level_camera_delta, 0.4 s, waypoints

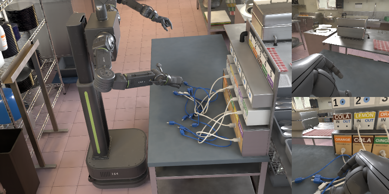R 85 1024 1671, 9 71 70, 99 0 -12, 14, tips 13 20 104, 12 58 105, 5 36 62, -9 34 55, -18 33 50. L 80 949 2282, 41 76 -50, -78 0 -63, 17, tips 13 -19 104, 13 -60 105, 5 -37 62, -8 -34 56, -18 -33 50. Base. Camera 1178, -5 55 83, 100 9 0

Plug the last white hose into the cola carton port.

R524564563496436500499t500500501i500499500m500500500r500501500l500500500 L500500500t500500500i500501500m500500500r500500500l500500501 B500500500
